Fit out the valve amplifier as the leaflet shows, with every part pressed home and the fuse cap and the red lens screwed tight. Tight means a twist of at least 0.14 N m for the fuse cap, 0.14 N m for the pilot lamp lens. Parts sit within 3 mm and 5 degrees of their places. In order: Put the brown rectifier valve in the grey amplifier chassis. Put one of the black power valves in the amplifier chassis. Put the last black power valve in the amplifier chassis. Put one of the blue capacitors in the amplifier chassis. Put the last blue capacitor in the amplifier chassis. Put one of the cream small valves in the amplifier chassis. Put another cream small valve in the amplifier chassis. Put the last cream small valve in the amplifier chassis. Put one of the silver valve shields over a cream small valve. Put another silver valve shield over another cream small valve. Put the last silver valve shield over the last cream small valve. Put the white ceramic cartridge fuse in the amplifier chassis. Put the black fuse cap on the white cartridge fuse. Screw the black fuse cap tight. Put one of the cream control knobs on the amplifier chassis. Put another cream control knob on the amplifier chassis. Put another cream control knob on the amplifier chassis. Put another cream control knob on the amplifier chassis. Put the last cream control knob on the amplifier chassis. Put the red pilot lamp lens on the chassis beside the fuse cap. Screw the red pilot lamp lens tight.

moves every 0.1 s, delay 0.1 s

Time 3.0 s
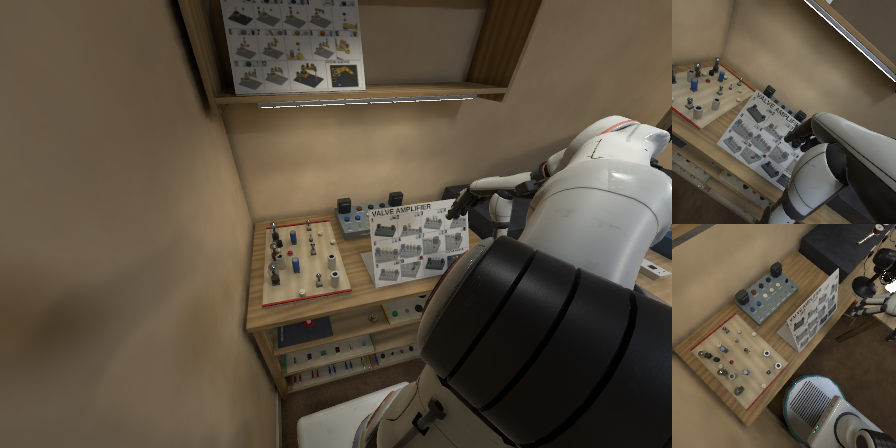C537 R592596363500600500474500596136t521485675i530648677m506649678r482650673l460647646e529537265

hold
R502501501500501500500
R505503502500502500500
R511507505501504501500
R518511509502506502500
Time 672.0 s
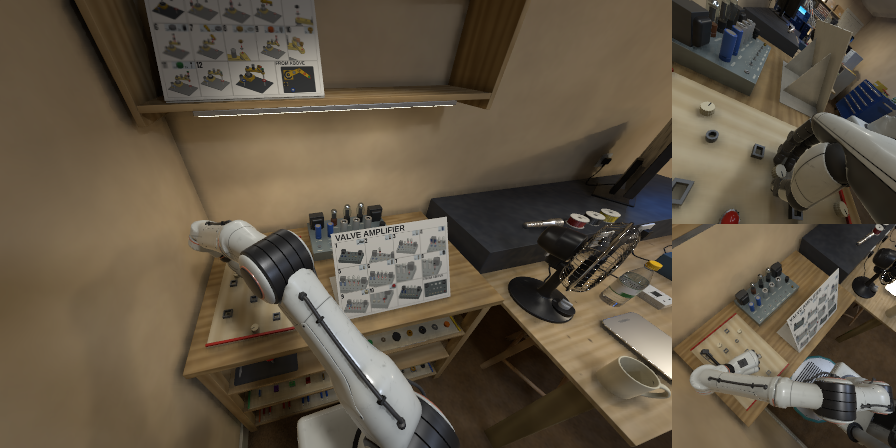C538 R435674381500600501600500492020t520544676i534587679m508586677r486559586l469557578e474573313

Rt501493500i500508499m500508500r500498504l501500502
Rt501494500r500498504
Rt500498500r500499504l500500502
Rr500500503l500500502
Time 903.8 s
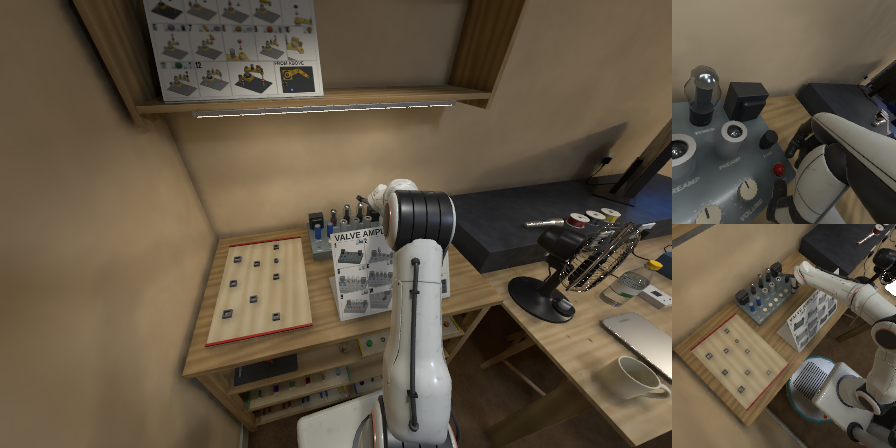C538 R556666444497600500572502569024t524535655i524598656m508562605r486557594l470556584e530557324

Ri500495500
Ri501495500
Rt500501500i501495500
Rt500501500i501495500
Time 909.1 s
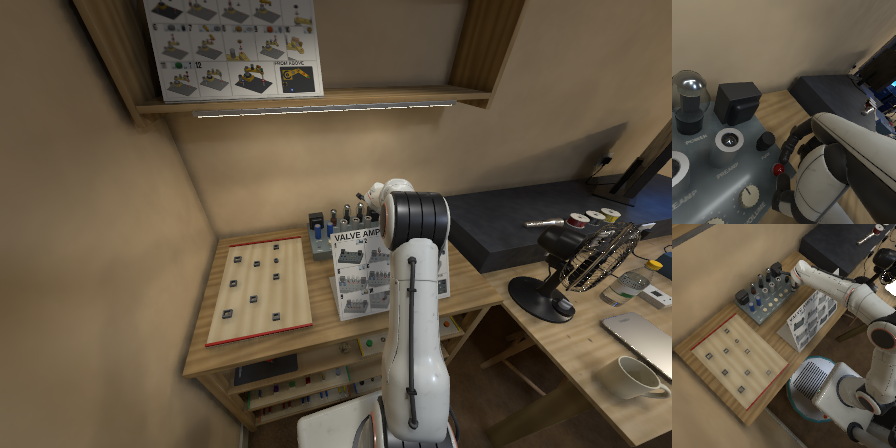C538 R556666444497600499580503559005t521546655i531582658m509563589r485560580l469559572e529558326

R500499499500504500500
R500499499500504500500
R500499500500504500500
R500500500500504500500
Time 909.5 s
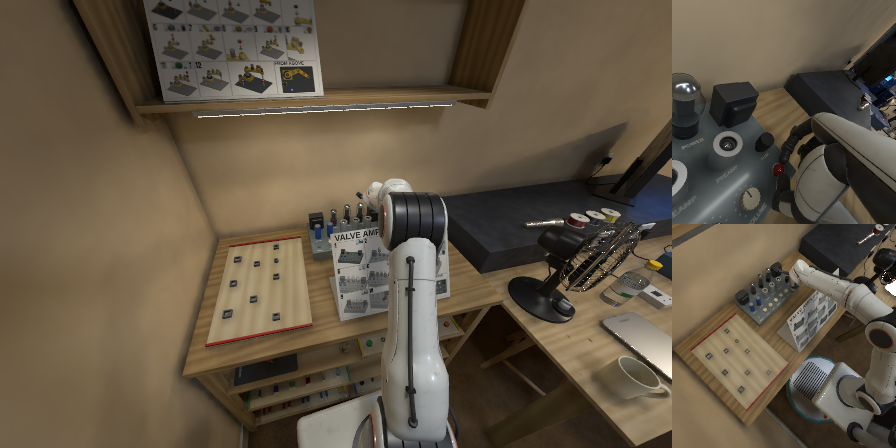C538 R556666444497600499583503555005t521546655i531582658m509563589r485560580l469559572e529559327

R500500500500504500500
R500499500500504499500
R500499500500504499500
R500500500500504500500
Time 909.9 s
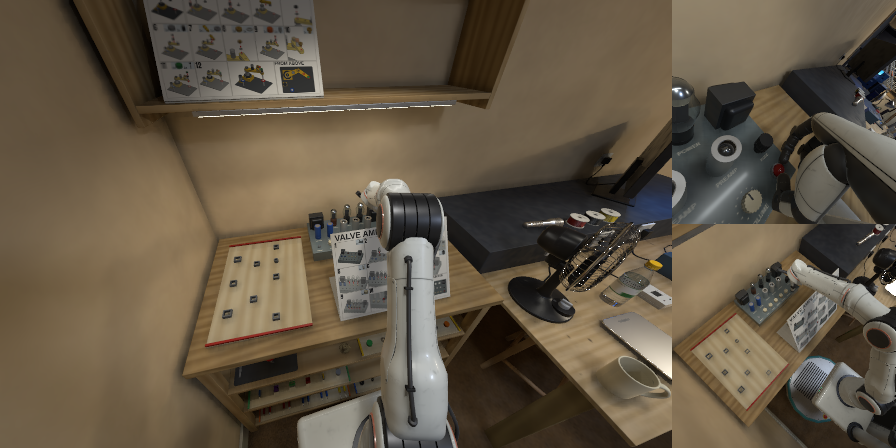C538 R556666444498600499587502550005t521546655i531582658m509563589r485560580l469559572e528560328

R500500500500504500500
R500500500500504500500
R500500500500504500500t507520490i499480487m500501500r500501499
R500500500500504500500
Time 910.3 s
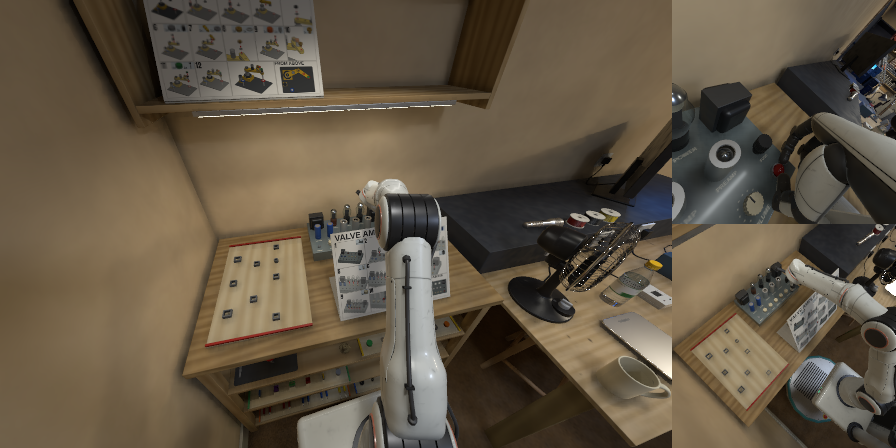C538 R556666444497600499589503545005t521546655i531582658m509563589r485560580l469559572e528561329

R501499500500504500500
R501499499500503500500
R501499500500503500500
R501499500500504500500t503521490
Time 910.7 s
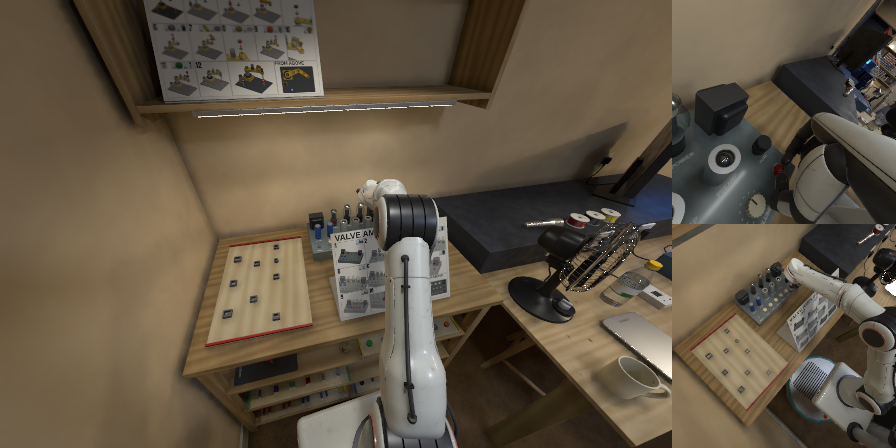C538 R557666443497600500592503540006t524546655i525581658m509564589r486561579l469559572e529562329

R501499500500503500500
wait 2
Rt501511496i502490495
Rt501500500i500499500
Rt500499500i500501500
R501500500t500498500i500502500
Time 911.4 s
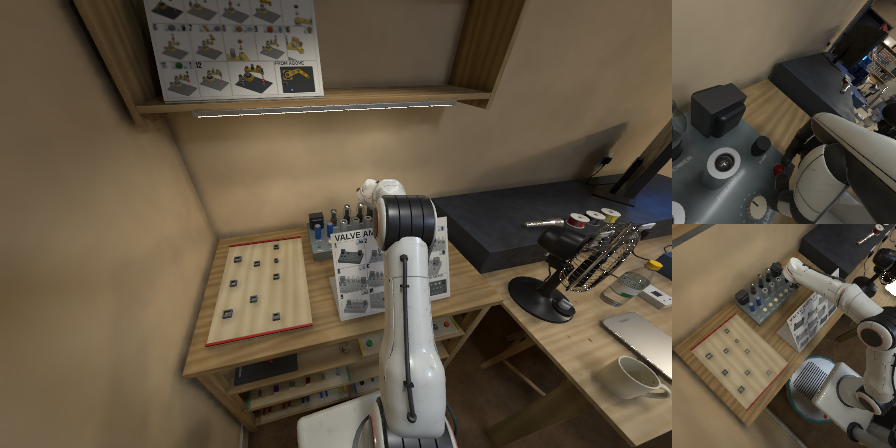C538 R556666444497600500593503537006t523546655i525581658m509564589r486561579l469559572e527562330

Rt500498500i499504500
Rt500497500i499504500
Rt501492500i499510499m500498506r500500504l501498505
Rt500486501i498514499m500497510r500498505l500498504
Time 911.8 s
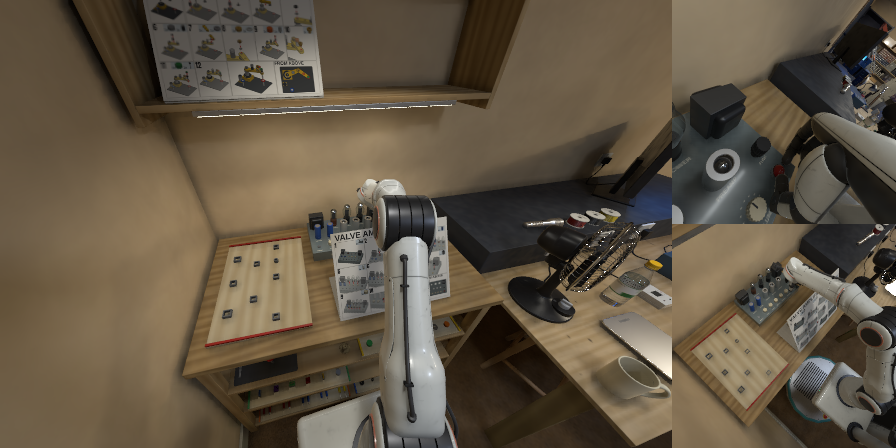C538 R556666444497600500593503537010t523543655i525585658m509564589r486561579l469559572e527563331

Rt500487501m500497511r500497510l501497508
Rt500497499m500500509l500499504
Rt500504499m500501506r500500505
Ri500500499m500501504r500500503l501500502
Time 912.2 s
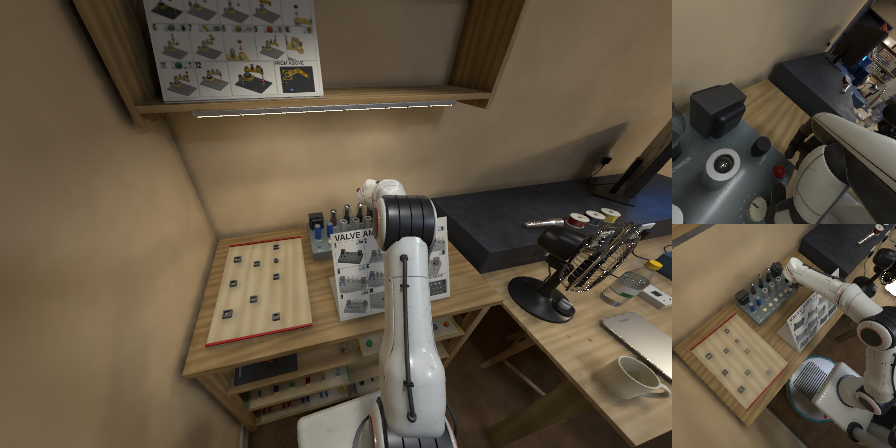C538 R556666444497600500593503537029t523530656i523598657m509561601r486558589l469556579e527563331

Rr500500503l501500502
Rl501500502
Rr500499502l500500503
hold
